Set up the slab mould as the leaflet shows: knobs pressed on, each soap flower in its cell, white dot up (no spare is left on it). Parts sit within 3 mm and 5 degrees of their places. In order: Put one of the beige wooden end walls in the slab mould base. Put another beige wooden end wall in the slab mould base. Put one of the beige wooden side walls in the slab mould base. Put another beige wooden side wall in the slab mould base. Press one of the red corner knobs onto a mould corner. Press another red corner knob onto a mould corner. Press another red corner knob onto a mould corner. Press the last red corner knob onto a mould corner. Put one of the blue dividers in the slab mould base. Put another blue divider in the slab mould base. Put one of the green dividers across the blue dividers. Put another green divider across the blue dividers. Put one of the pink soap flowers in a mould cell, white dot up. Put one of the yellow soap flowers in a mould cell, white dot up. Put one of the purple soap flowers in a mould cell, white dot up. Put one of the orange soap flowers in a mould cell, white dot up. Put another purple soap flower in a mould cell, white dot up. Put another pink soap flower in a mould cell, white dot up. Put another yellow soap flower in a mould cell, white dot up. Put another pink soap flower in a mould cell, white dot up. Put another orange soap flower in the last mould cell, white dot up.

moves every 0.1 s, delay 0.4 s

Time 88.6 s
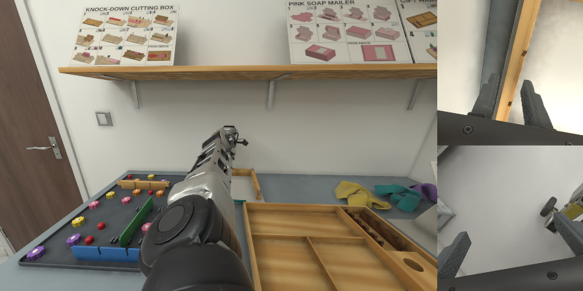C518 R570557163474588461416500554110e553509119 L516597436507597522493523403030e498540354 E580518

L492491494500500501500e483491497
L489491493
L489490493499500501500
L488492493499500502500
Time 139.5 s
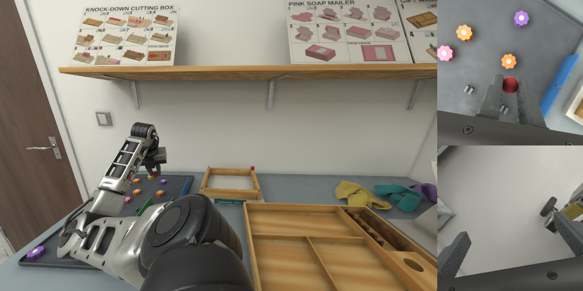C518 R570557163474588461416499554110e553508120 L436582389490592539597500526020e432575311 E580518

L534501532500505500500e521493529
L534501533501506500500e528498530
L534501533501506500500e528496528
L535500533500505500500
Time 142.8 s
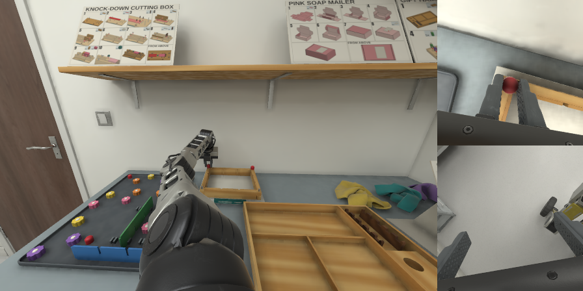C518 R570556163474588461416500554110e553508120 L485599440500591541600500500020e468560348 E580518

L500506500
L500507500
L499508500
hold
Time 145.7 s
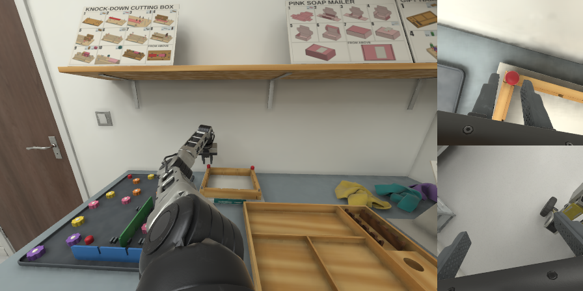C518 R570556163474588461416500554110e553508120 L482590436500591541600500501030e463562346 E580518

L469501466499495500500
L469500465499495500500
L469500465499495500500
L469500466499495500500
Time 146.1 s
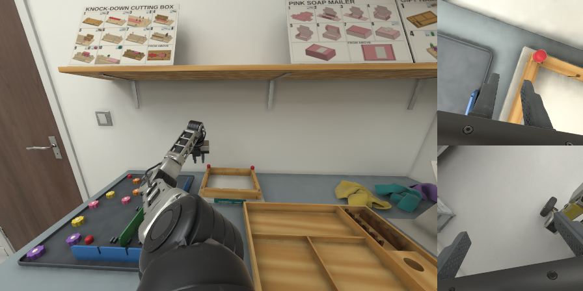C518 R570556163474588461416500554110e553508120 L470586422497591541600500508030e452570337 E580518

L469500466499495500500
L469500465500495500500
L469500465500495500500
L469500466499495500500e489510473
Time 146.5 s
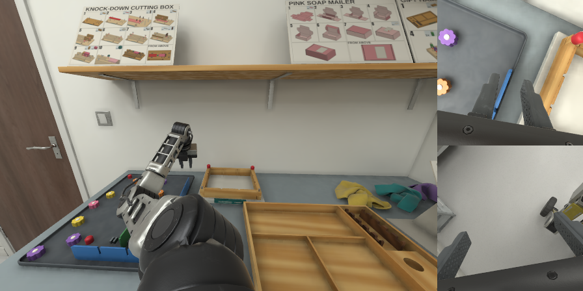C518 R570556163474588461416500554110e553508120 L456585406494591541599500515030e443577325 E580518

L470500466499495500500e491510474
L470500465499495500500
L470500466500495500500
L469499467500495500500e485498465
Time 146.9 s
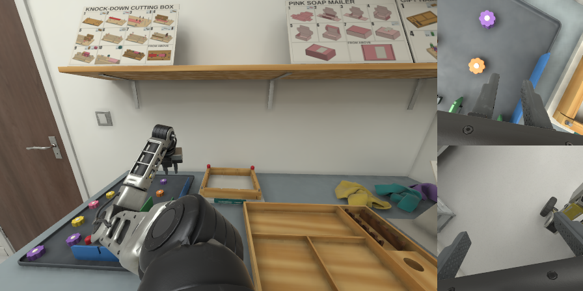C518 R570556163474588461416500554110e553508120 L443585391490591540597500523030e437581313 E580518

L469499467499495500500e486495464
L469500466499495500500
L470503466499496499500
L471506466498496499500e492496463
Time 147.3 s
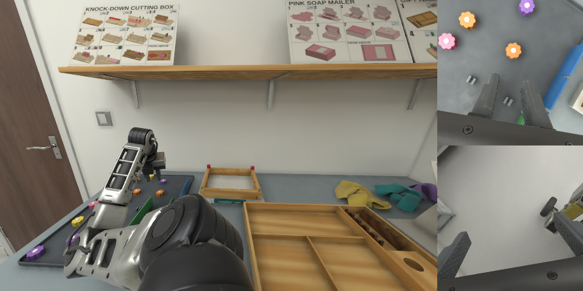C518 R570557163474588461416500554110e553508120 L428585374487591539595500531030e432583299 E580518

L472512466497495499500e494496463
L473518467496495499500
L474521468495496498500
L475522468495496498500
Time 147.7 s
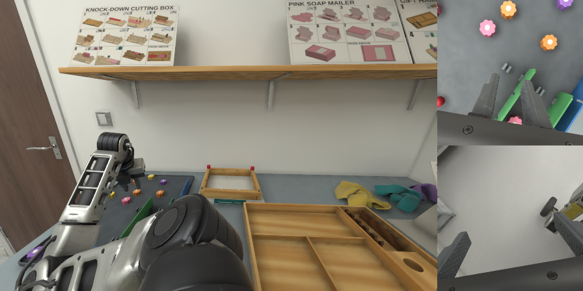C518 R570557163474588461416500554110e553509120 L416586361486592537593499537030e428583284 E580518

L477520470496496498500
L480518474496497498500
L485514480497498498500e504503490
L489509486498498499500
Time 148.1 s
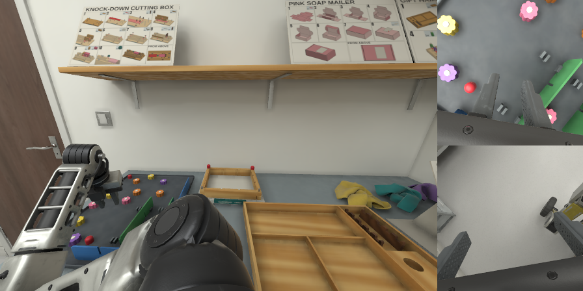C518 R570557163474588461416500554110e553508120 L405593346486594531590500543030e429583271 E580518

L494505493
hold
L500500500499500500500
hold
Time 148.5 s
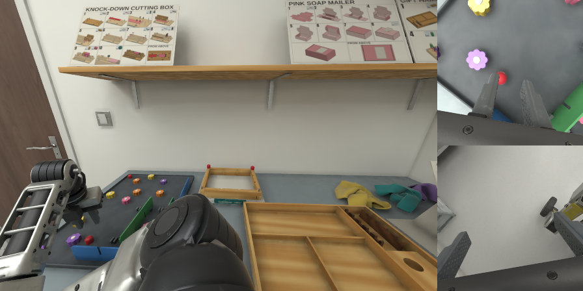C518 R570557163475588461416500554110e553508120 L396601335487596525588499547030e431585265 E580518

L500501500
L500508500
L500516501499500500500
L501521501498500499500
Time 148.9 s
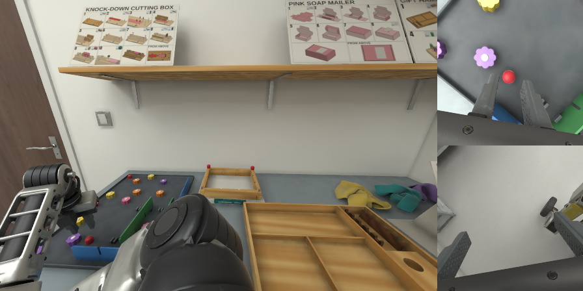C518 R570557163474588461416500554110e553508120 L396601335487596524588500547030e431584265 E580518

L501523501
L500520501499500499500
L500514501
L500507501
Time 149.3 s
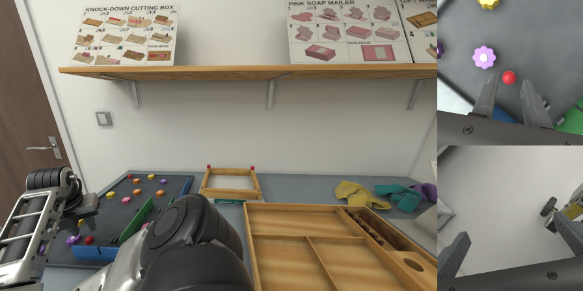C518 R570557163474588461416500554110e553508120 L396606335487596523588500547030e432586265 E580518

L501503500
hold
hold
L499499500499500500470
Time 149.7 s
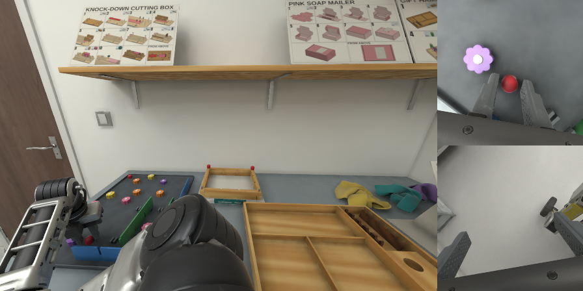C518 R570557163474588461416500554110e553508120 L396614335489597522588500547030e433588265 E580518

Le501502503
L500500500500500500500
hold
hold
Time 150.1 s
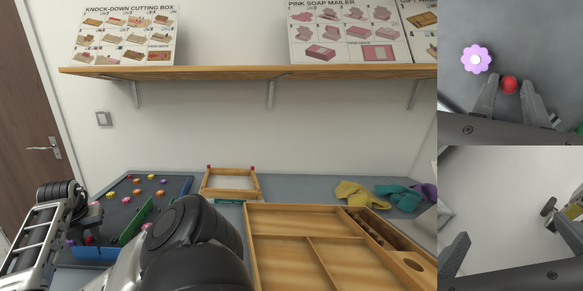C518 R570557163474588461416500554110e553508120 L396614335489597522588500547030e433588265 E580518

hold
L500489500
L500477501501500501500
L501466501502500501500
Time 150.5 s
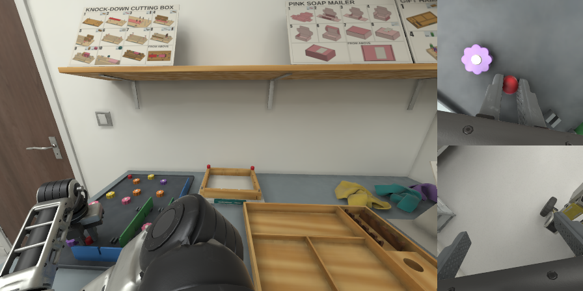C518 R570557163474588461416500554110e553508120 L396614335489597521588500547019e434589265 E580518

L503461502502501501500
L513464508502502501500e491489510
L525472514502503501500e492490509
L534482519502504501500e494490507
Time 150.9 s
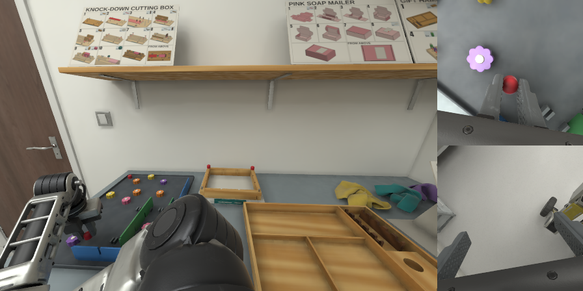C518 R570557163474588461416500554110e553508120 L396605335488597523588500547019e431586266 E580518

L538491521501505500500
L540495523501506500500
L540496523502505500500
L540495522502505500500
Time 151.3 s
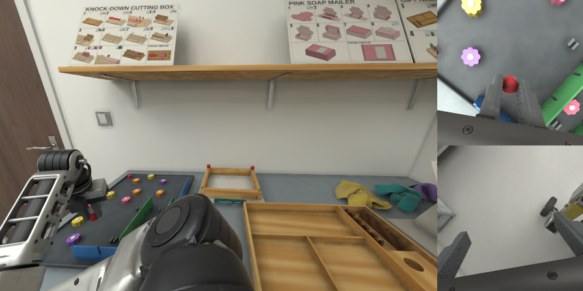C518 R570557163475588461416500554110e553509120 L408592342487596527590501543019e428581269 E580518

L540495521502506500500e501504525
L540495522502506500500e502504528
L541495522502505500500e503502530
L540494522501505500500e504499531
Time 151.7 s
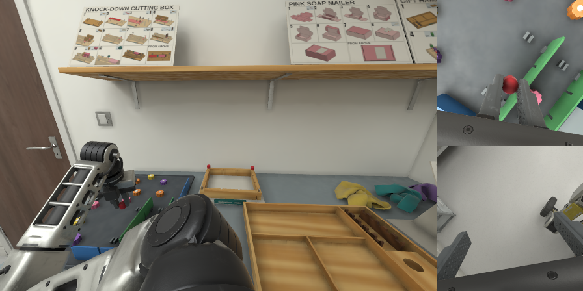C518 R570557163474588461416500554110e553508120 L426590352489595530594500535019e427581277 E580518

L540494521501505500500
L540495520501506500500
L541496518501507500500
L543498514500508500500
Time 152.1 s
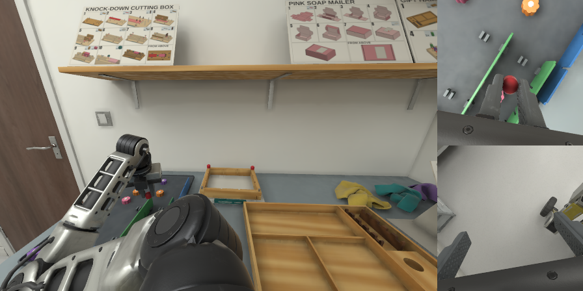C518 R570557163475588461416500554110e553508120 L441588361490594532596500528019e428582290 E580518

L545499511499509500500
L546499509499510499500
L546500508498510499500
L545500507498510499500
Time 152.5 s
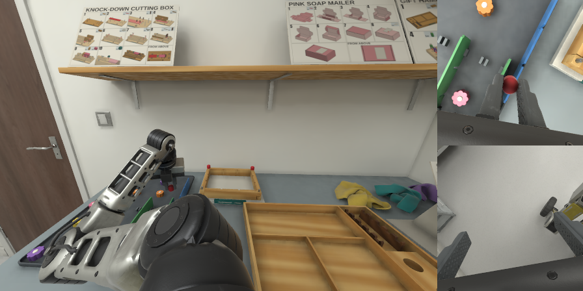C518 R570557163474588461416500554110e553509120 L459586369493594534598500519019e431580303 E580518

L545500507498510500500
L545500507498510500500
L545500508498510500500
L545500508498510500500
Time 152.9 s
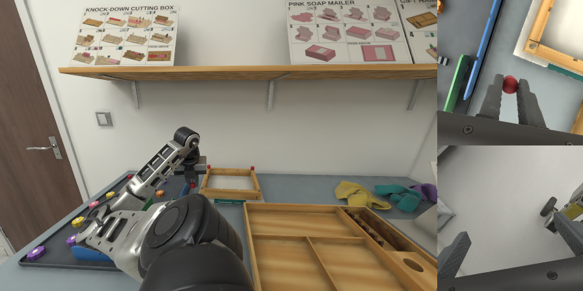C518 R570557163474588461416500554110e553508119 L482586373499595532600500502019e436577317 E580518

L545500507498510499500
L545499507499510499500
L544498507499510500500
L545499508498510500500
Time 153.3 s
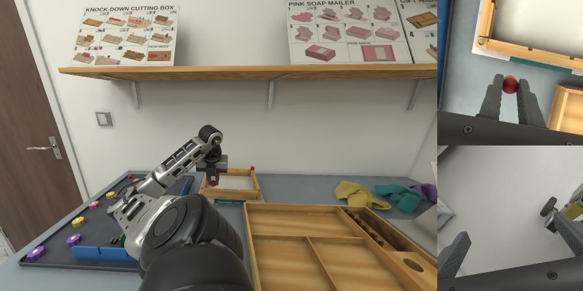C518 R570557163475588461416500554110e553508120 L499586376503596529599501489019e445572330 E580518

L545500508498510500500
L544504508499509500500
L542509508499508500500
L536515506e523490512
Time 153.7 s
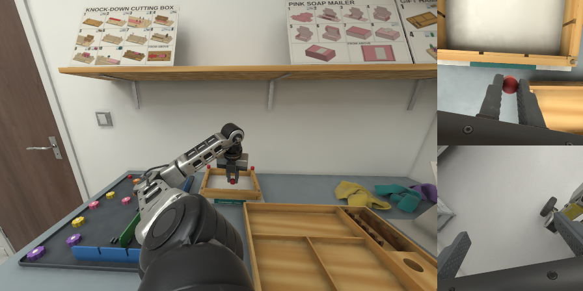C518 R570557163475588461416500554110e553509120 L519586379507597525596500474019e456566341 E580518

L528519505500502499500e518497507
L520517504e512498504
L514513503
L507508501500500500500
